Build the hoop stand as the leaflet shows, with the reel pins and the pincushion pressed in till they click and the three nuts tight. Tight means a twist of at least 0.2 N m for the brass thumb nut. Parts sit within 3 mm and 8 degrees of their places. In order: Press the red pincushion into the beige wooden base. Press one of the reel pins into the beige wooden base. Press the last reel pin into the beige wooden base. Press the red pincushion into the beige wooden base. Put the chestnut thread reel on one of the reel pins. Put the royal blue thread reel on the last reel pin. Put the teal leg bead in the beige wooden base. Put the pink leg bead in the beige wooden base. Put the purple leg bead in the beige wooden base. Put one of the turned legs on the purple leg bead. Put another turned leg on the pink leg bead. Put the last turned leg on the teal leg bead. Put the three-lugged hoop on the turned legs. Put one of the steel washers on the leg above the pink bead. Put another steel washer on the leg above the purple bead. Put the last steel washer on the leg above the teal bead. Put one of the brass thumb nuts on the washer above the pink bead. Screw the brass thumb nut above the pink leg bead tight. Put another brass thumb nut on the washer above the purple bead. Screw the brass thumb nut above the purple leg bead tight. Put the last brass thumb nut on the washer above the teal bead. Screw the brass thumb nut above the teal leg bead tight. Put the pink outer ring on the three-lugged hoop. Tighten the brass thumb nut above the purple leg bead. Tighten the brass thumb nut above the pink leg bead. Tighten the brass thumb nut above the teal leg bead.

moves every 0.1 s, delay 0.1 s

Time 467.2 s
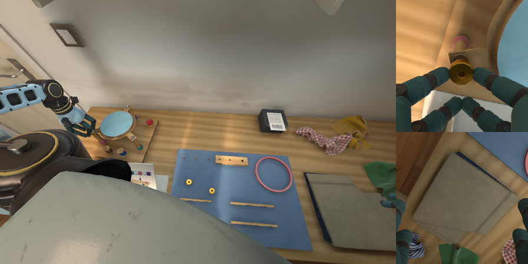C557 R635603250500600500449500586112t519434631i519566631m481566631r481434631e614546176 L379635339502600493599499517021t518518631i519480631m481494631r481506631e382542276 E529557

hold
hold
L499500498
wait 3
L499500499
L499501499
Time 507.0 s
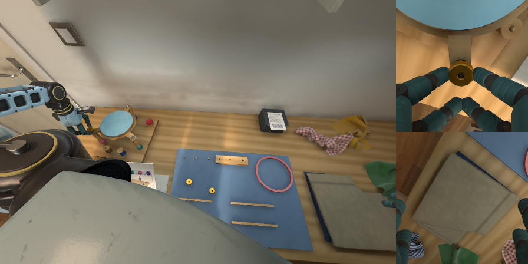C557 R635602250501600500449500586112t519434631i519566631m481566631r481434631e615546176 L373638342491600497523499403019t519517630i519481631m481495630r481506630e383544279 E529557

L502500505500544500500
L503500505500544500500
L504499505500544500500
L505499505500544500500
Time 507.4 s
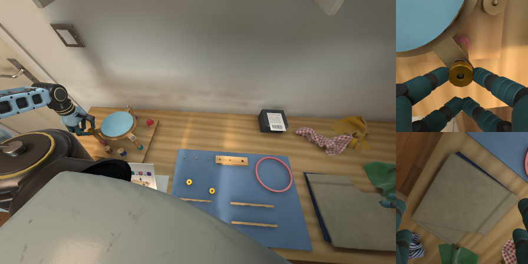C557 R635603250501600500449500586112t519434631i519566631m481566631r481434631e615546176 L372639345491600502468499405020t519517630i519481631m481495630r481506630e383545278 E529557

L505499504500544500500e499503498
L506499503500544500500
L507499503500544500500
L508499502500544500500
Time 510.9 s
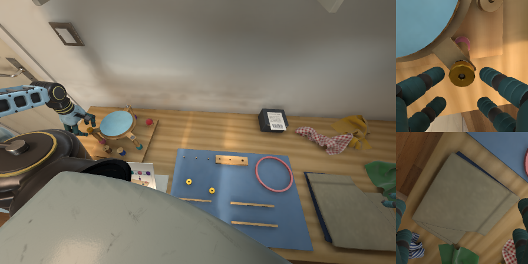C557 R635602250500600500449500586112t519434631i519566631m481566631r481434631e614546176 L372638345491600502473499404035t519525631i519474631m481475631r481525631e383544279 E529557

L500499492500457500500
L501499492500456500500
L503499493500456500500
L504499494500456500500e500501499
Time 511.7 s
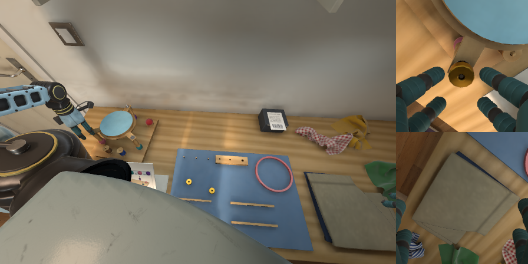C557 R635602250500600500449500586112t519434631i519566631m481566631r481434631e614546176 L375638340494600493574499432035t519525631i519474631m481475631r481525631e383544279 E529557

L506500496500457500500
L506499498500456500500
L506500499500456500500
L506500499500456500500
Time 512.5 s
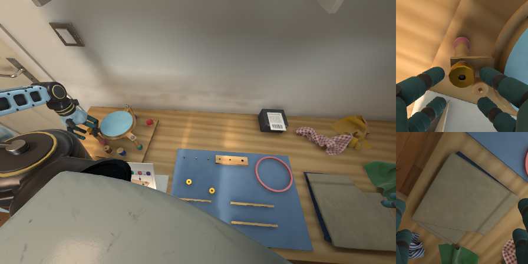C557 R635603250500600500449500586112t519434631i519566631m481566631r481434631e614546176 L380639340504600491594499534035t519525631i519474631m481475631r481525631e383544279 E529557

L502500500500483500500
hold
L500499499500498500500
L500499499
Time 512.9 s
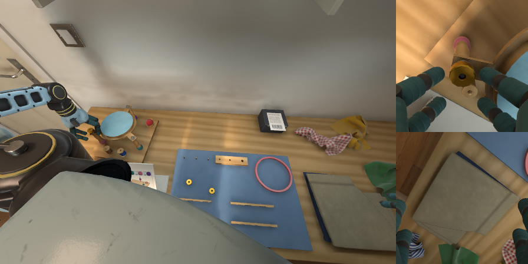C557 R635603250500600500449500586112t519434631i519566631m481566631r481434631e614546176 L380639340506600492585500553035t519525631i519474631m481475631r481525631e383544279 E529557

hold
Li500501500
Lt500496499i500506499m500506499r500494499
L500499498t500500501i500500501m500500501r500500501
Lt500497499i500505499m500505499r500495499
Lt500496500i500504500m500504500r500496500
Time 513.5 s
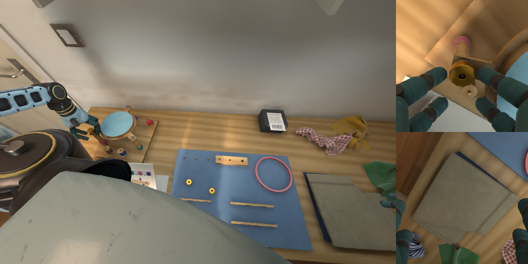C557 R635603250500600500449500586112t519434631i519566631m481566631r481434631e614546176 L381639340506600492585500553030t519524631i519477631m481477631r481523631e383544279 E529557

Lt500495500
Li500504501m500504501r500496501
Lt500501500i500504500m500504500r500496500
L499500499501501500500i500499500m500504500r500496500
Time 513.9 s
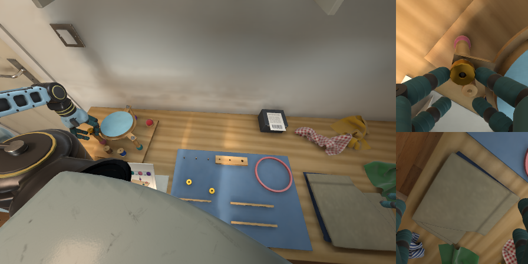C557 R635603250500600500449500586112t519434631i519566631m481566631r481434631e614546176 L381639340506600492585500553023t519520631i519481631m481481631r481519631e383544279 E529557

L499500498501508500500i500499500m500505500r500495500
L498500498500518500500
L496500497500529500500m500504500r500496500
L495500498500537500500m500505500r500495500
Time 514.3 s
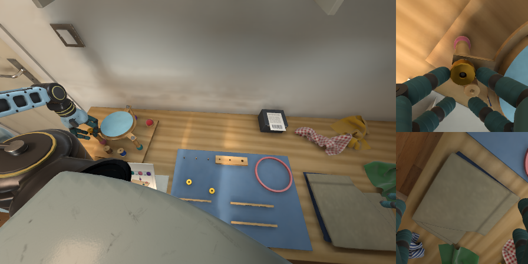C557 R635603250500600500449500586112t519434631i519566631m481566631r481434631e614546176 L380639340505600492589499545025t519521631i519480631m481486631r481514631e383544279 E529557

L494499498500542500500m500505500r500495500
L494499499500544500500m500505500r500495500e500502499
L493500499500544500500m500505500r500495500e500502498
L493500500500544500500m500505500r500495500e500501498
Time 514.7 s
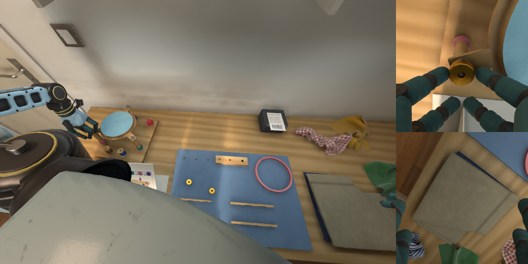C557 R635603250500600500449500586112t519434631i519566631m481566631r481434631e614546176 L378639339500600490600499497026t519521631i519480631m481491631r481509631e383544279 E529557

L494500501500544500500t500497499i500506498m500504498r500496498e500500499
L494499502500544500500t500494498i500512496m500509495r500491495
L495499503500543500500t500491497i500517494m500513492r500487492
L496499504500544500500m500512493r500488493
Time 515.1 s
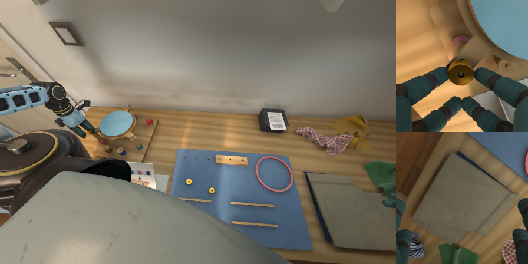C557 R635602250501600500449500586112t519434631i519566631m481566631r481434631e615546176 L375638339495600492583499445022t519519630i519481631m481494631r481506631e383543279 E529557

L498499505500544500500t500493498m500512494r500488494
L499499506500544500500
L499498506500544500500
L500498506500544500500e499503497
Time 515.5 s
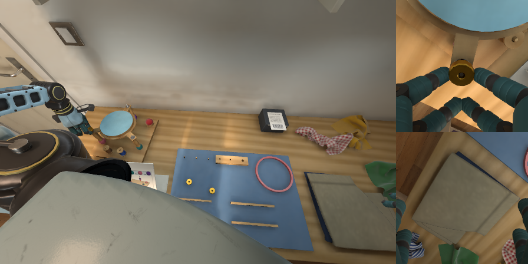C557 R635602250501600500449500586112t519434631i519566631m481566631r481434631e615546176 L373638341492600495543499409020t519518630i519482631m481494630r481506630e383543279 E529557

L501498505500544500500
L502499505500544500500
L503499505500544500500
L503499505500544499500
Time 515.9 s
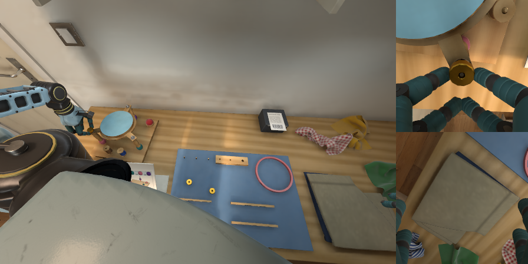C557 R635602250501600500449500586112t519434631i519566631m481566631r481434631e615546176 L372638344490600500489499401020t519518630i519482631m481494630r481506630e383544278 E529557

L504499504500544499500
L504499504500544500500
L505498503500544500500
L506498502500544500500e499503496
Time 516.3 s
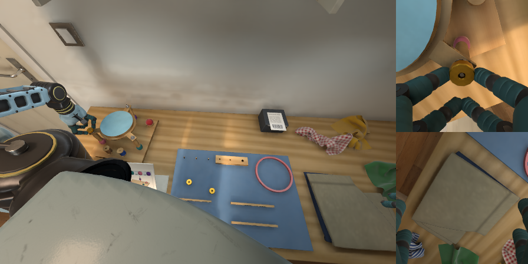C557 R635602250501600500449500586112t519434631i519566631m481566631r481434631e615546176 L373638347492600505438499421020t519518630i519482631m481494630r481506630e383544279 E529557

L507499501500544500500e499504496
L507499500500543500500
L507498499500537499500
L505498498500529499500
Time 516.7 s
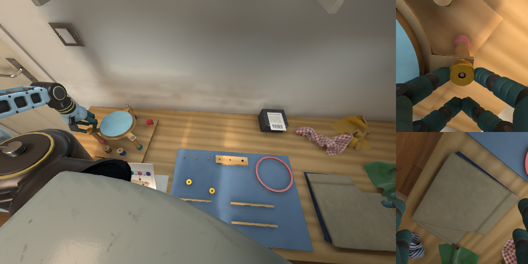C557 R635602250501600500449500586112t519434631i519566631m481566631r481434631e615546175 L375638349496600509406499465020t519518630i519482631m481494630r481506630e383545278 E529557

L503498498500517500500
L502498497500508500500
hold
hold
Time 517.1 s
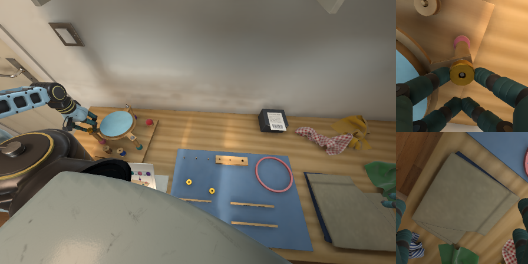C557 R635602250501600500449500586112t519434631i519566631m481566631r481434631e614546175 L376638349498600510400499491020t519518630i519482631m481494630r481506630e383545277 E529557

hold
Lt500496499i500507498m500506497r500494497
Lt500501500i500501500m500499500r500499500
Lt500502500i500498500m500498500r500502500
Lt500504500i500496500m500496500r500504500
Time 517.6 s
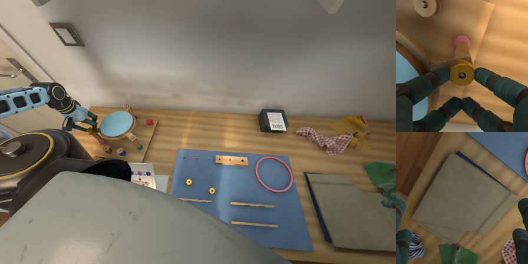C557 R635602250501600500449500586112t519434631i519566631m481566631r481434631e614546175 L376638349499600510400500492022t519519630i519481631m481493630r481506630e383545277 E529557

Lt500509500i500492499m500486500r500515500
Lt500507501i500492500m500484501r500517501
Lt500502501i500497500m500487501
Lr500508500
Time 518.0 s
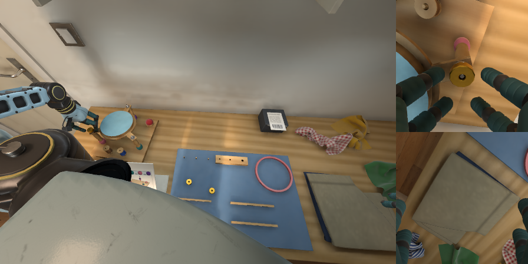C557 R635603250500600500449500586112t519434631i519566631m481566631r481434631e614546176 L376638349499600509400500492037t519527631i519474631m481480631r481520631e383545278 E529557

Lm500496500
Lr500502500
hold
hold
L499500499500492500500
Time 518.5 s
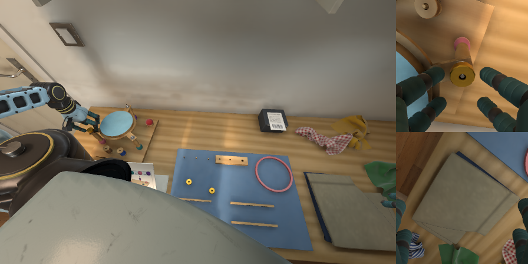C557 R635603250500600500449500586112t519434631i519566631m481566631r481434631e614546176 L376638349499600509400500492035t519526631i519474631m481475631r481525631e383545278 E529557

L497501499500482500500
L495501498500470500500
L494501498500463500500
L493500497500458500500e500501501
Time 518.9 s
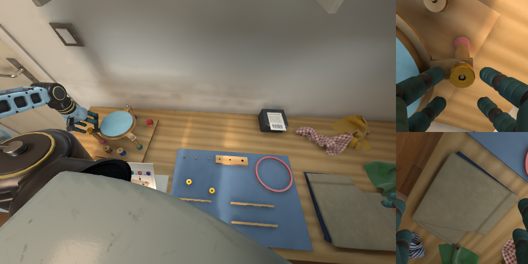C557 R635603250500600500449500586112t519434631i519566631m481566631r481434631e614546176 L375638348496600508406499467035t519526631i519474631m481474631r481525631e383545278 E529557

L494500495500457500500
L494500494500456500500
L495499494500456500500
L496499494500456500500
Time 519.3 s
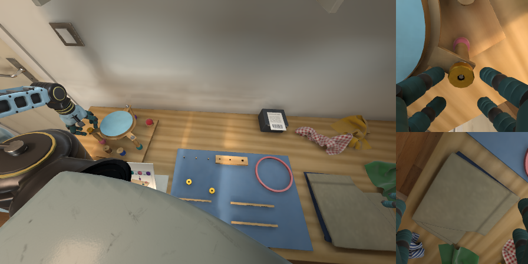C557 R635602250500600500449500586112t519434631i519566631m481566631r481434631e614546176 L373638347493600505436499423035t519526631i519474631m481474631r481525631e383544279 E529557

L497499494500456500500
L499500493500456500500e500501500
L500500492500456500500e500500499
L501499492500456500500e500500499
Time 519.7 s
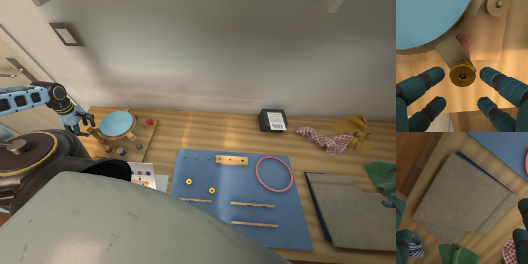C557 R635602250500600500449500586112t519434631i519566631m481566631r481434631e614546176 L372638344491600501486499401035t519526631i519474631m481474631r481525631e383543279 E529557

L501499492500456500500e500499499
L502499492500456500500
L503500492500456500500
L503500493500457500500
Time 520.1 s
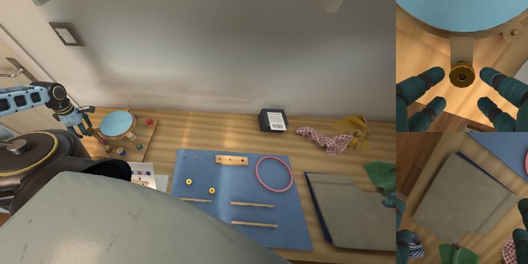C557 R635602250500600500449500586112t519434631i519566631m481566631r481434631e614546176 L373638342492600496540499409035t519526631i519474631m481474631r481525631e383543279 E529557

L504500494500457500500
L505499495500456500500e499502500
L506499496500456500500e500502499
L506499496500456500500e500501499
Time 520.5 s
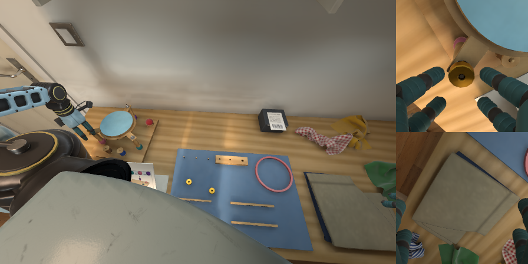C557 R635603250500600500449500586112t519434631i519566631m481566631r481434631e614546176 L375639340495600492582499443035t519526631i519474631m481474631r481525631e383544279 E529557

L506500496500457500500e500500500
L506499497500456500500e500499499
L506499499500456500500
L507499500500456500500
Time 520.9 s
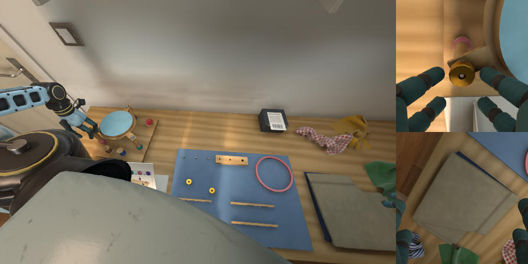C557 R635602250500600500449500586112t519434631i519566631m481566631r481434631e614546176 L378638339500600491600499495035t519526631i519474631m481474631r481525631e383543279 E529557

L506499501500458500500
L506500501500463500500
L504500501500471500500e499502499
L503500500500483500500
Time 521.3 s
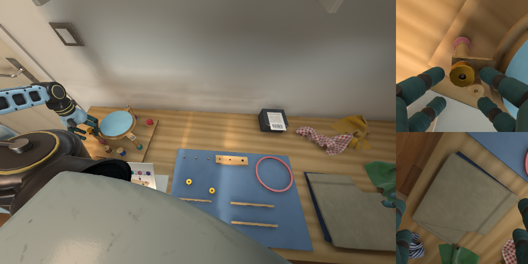C557 R635602250500600500449500586112t519434631i519566631m481566631r481434631e614546176 L380638340504600492590500543035t519526631i519474631m481474631r481525631e383543279 E529557

L501499500500492500500
hold
hold
hold
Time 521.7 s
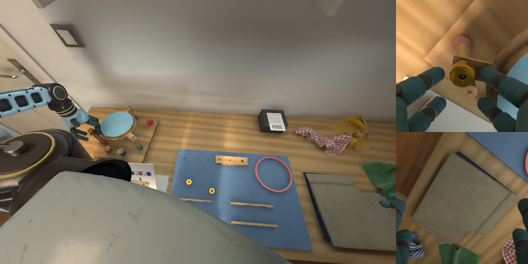C557 R635604250500600500449500586112t519434631i519566631m481566631r481434631e614546176 L380639340505600492585500553035t519526631i519474631m481474631r481525631e383545279 E529557

Lt500498499i500503499m500504499r500496499
L501500499t500494499i500509498m500509498r500491498
Lt500495500i500504500m500505500r500495500
Li500503501m500503501r500497501
Lt500497501i500498501m500503501r500497501
Lt500496500m500504500r500496500
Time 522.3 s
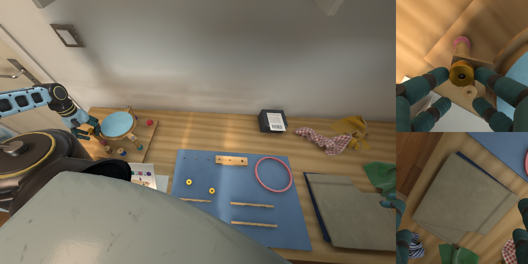C557 R635604250500600500449500586112t519434631i519566631m481566631r481434631e614546176 L381640340505600492585500553025t519520631i519479631m481480631r481519631e383545279 E529557

Lt500495500i500498500m500505500r500495500
L499499499500502500500t500501500m500505500r500495500
L498499498500509500500t500501500m500504500r500496500
L497500497500517500500m500505500r500496500
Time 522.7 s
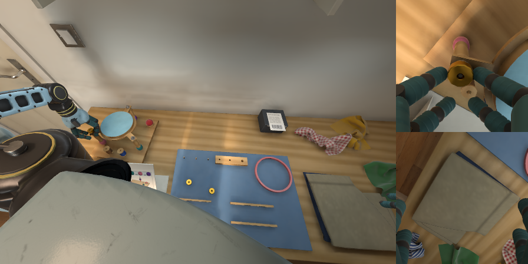C557 R635604250500600500449500586112t519434631i519566631m481566631r481434631e614546176 L381639340505600492586500551025t519519631i519477631m481486631r481514631e383545279 E529557

L496500497500528500500m500505500r500496500
L495499497500537500500m500504500r500496500
L494499498500542500500m500505500r500496500
L493499499500544500500m500505500r500496500e500502499
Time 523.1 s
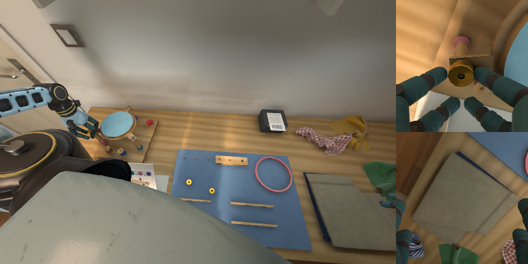C557 R635604250500600500449500586112t519434631i519566631m481566631r481434631e614546176 L379639339502600490598500517026t519519631i519477631m481491631r481510631e383544279 E529557

L493500501500544500500r500496500
L493500501500544500500t500497499i500503499m500502499r500498499
L493499501500544500500t500493498i500510498m500508496r500492496
L493500502500544500500t500490496i500515495m500513493r500487493
